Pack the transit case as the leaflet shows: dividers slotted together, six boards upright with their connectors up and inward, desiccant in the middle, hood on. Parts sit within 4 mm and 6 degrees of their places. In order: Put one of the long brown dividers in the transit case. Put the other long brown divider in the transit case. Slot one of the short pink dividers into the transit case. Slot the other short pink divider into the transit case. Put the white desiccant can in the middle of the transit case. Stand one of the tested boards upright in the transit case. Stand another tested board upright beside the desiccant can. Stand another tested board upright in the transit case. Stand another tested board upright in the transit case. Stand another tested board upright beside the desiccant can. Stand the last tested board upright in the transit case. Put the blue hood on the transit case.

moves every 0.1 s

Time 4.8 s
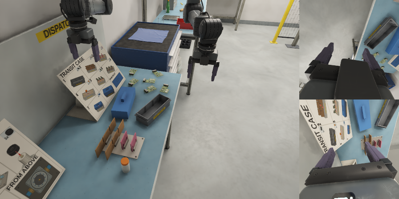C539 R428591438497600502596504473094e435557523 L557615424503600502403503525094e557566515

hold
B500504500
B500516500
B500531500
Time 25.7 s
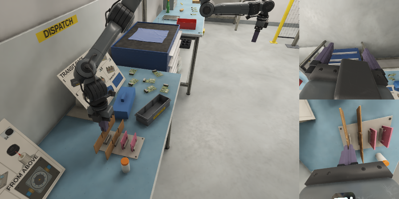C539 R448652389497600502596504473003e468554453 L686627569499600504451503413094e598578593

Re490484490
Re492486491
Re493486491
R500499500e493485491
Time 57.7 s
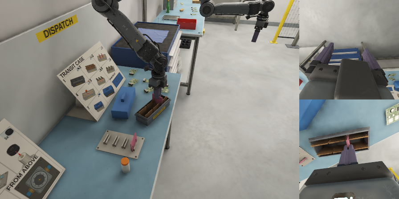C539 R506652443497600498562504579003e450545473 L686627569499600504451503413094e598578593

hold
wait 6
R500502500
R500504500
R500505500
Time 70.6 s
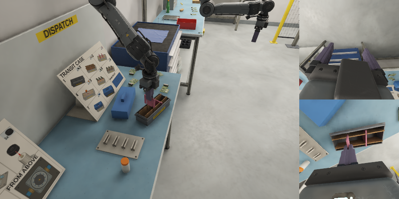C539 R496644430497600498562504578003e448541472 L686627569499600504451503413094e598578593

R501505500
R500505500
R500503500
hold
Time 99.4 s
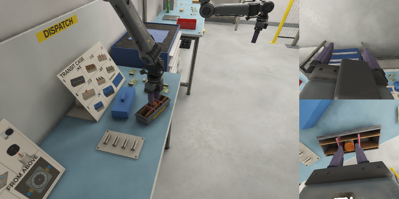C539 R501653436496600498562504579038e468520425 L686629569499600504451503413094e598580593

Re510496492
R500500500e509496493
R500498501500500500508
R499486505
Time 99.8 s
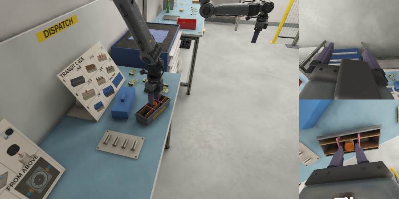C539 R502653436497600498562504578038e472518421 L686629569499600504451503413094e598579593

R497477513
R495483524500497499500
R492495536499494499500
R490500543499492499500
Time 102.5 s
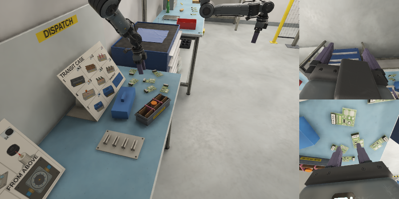C539 R484651507517598492525504597046e453539453 L686629569499600504451503413094e598580593

R501515510497497486500
R501515509496497486500
R501515510497498486500
R501515510497498486500
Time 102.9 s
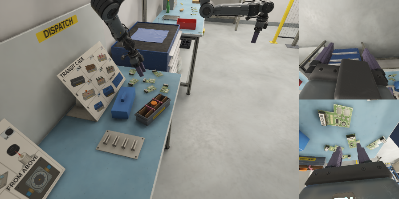C539 R484659511539592488522503598046e452545463 L686629569499600504451503413094e598580593

R501514508497498487500
R501508506499498492500
hold
hold
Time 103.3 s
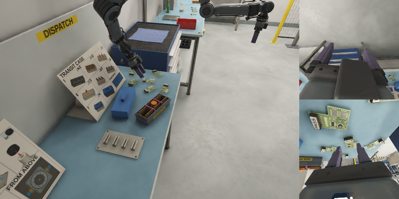C539 R485662513548587488520503598046e452548470 L686629569499600504451503413094e598580593

hold
hold
hold
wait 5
R501507499500500500503
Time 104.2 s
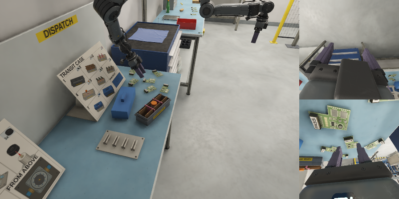C539 R485662513548587488520503598046e452548470 L686629569499600504451503413094e598580593

R502514499
R504516500
R503515500
R502511500500501500495
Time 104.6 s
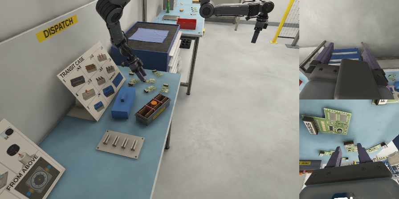C539 R486668513548587488520503598049e454552473 L686629569499600504451503413094e598580593

R501507500
R500505501
R501504500500500500505
R501503500
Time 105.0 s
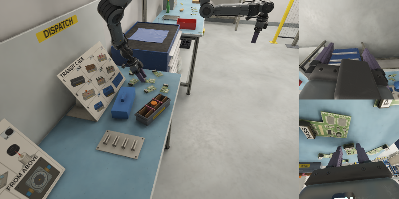C539 R486671513548587488521502598044e455553475 L686629569499600504451503413094e598580593

R500503499
hold
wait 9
R500500500500500500495
hold
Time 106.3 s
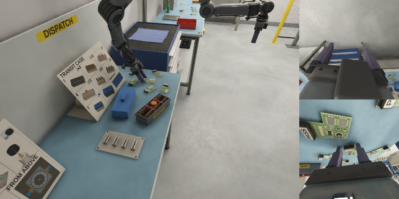C539 R486672513548587488521503598044e455554475 L686629569499600504451503413094e598580593

R500500500500500500495
hold
R500500500500500500495
hold
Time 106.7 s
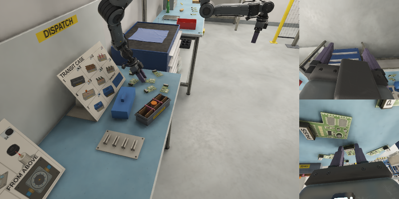C539 R486672513548587488521503598035e455554475 L686629569499600504451503413094e598580593

R500500500500500500495
hold
R500500500500500500495
hold
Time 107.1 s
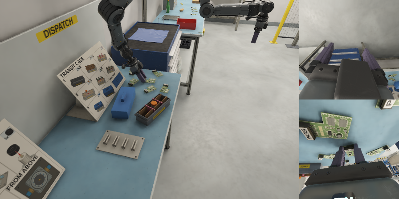C539 R486672513548587488521503598030e455554475 L686629569499600504451503413094e598580593

R500500500500500500495
R500500500500500500504
hold
R500499500
R500496500
R500491500
R500486500e498494490
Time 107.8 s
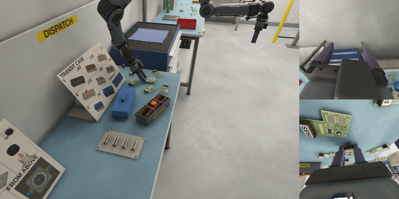C539 R486670513548587488521503598030e455552474 L686629569499600504451503413094e598580593

R500482500
R500481499
R499484500
hold
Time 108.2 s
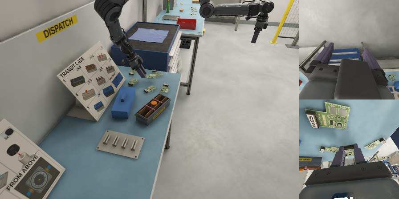C539 R486662512547587488521503598030e453549469 L686629569499600504451503413094e598580593

hold
R501500500
hold
R499496499500500503500
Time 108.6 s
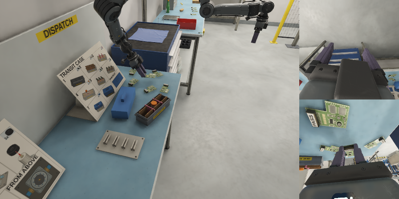C539 R486662513548587488521503598030e453549469 L686629569499600504451503413094e598580593

R496487497501501510500
R494480495503502514500
R493477494504503515500
R493477495504503515500
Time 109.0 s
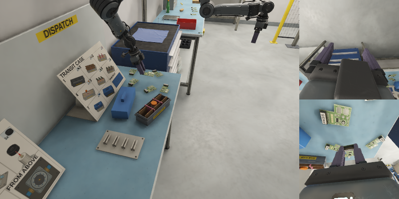C539 R484653511530595490523503597030e452542460 L686629569499600504451503413094e598580593

R493477495504503515500
R494476494503503515500
R494476495504502516500
R494477496504502516500
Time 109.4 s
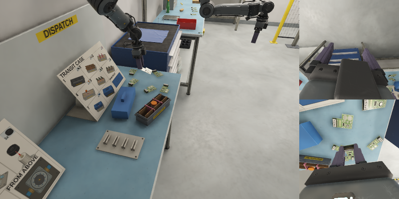C539 R482642508506600495526504596030e452535451 L686629569499600504451503413094e598580593

R494476495504503515500
R495480496503502512500
R498490497502501506500
hold
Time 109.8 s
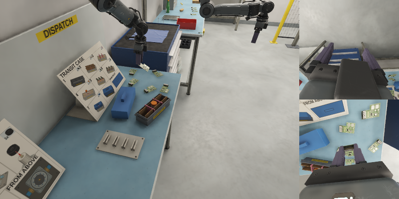C539 R480634507489599499528504596030e454531445 L686629569499600504451503413094e598580593

hold
hold
hold
hold
B506502500
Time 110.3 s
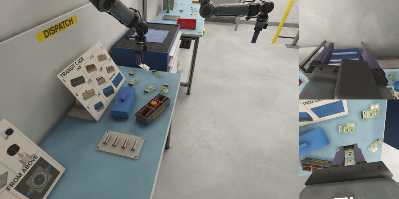C539 R480634507489599499528504596030e454531445 L686629569499600504451503413094e598580593

B518505500
B531509500
B542512501
B550515501
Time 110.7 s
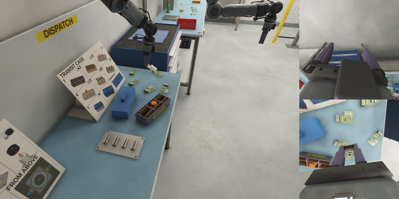C539 R495634503489599499528504596030e466531442 L701629565499600504451503413094e610580590

B556516500
B558517500
B556516501
B551515501
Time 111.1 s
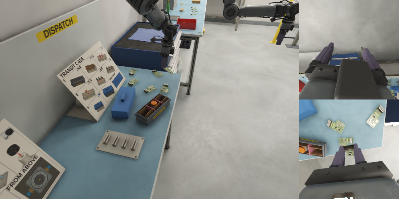C539 R521634496489599499528504596030e492531435 L727628559499600504451503413094e636580584

B544513500
B534510500
B521506500
hold
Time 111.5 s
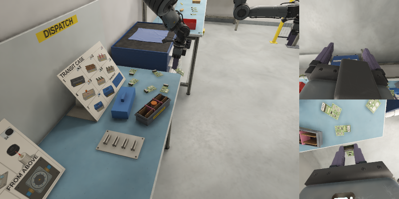C539 R535634493489599499528504596030e508531431 L740628556499600504451503413094e652580580

hold
hold
hold
hold
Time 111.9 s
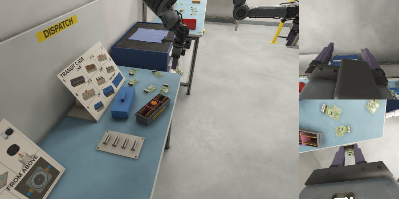C539 R533634493489599499528504596030e507531431 L739629556499600504451503413094e651580580

hold
L500501500
R500505500e500505500 L500505500e500505500
R500513500e500513500 L500513500e500513500
R500519500e500519500 L500519500e500519500
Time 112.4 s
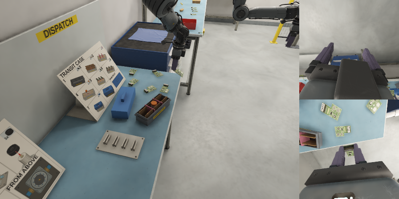C539 R533637493489599499528504596030e507534431 L739632556499600504451503413094e651582580

R500519500e500519500 L500518500e500520500
R500513500e500514500 L500513500e500515500
R500505500
hold
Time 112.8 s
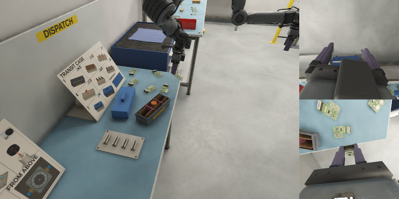C539 R534642493489599499528504596030e507540431 L739637556499600504451503413094e651589580

hold
hold
hold
R490500487502502505500
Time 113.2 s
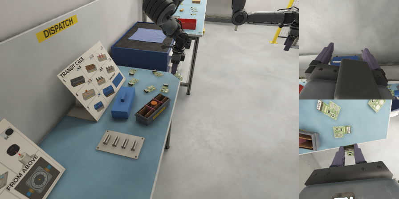C539 R533643493488599500529503596030e507540431 L739637556499600504451503413094e651588580

R481499473504504510500
R477496466504505512500
R475495468505505513500
R475495469505505513500
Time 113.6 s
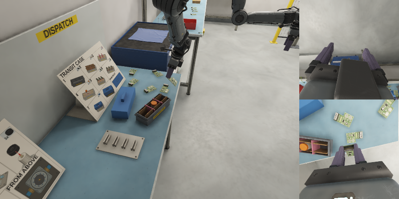C539 R524641479472596507535503594030e516528416 L739637556499600504451503413094e651588580

R475495467505505513500
R476496467505505513500
R477496467505505513500
R476495468506505513500
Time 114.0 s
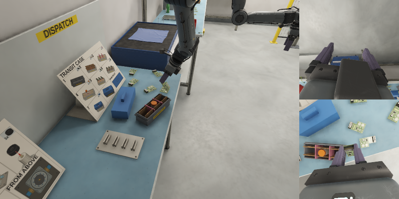C539 R514639464456588517541503591030e523521408 L739637556499600504451503413094e651588580

R476494468506505513500
R477494468506505512500
R478494469506505512500
R478495469506505512500
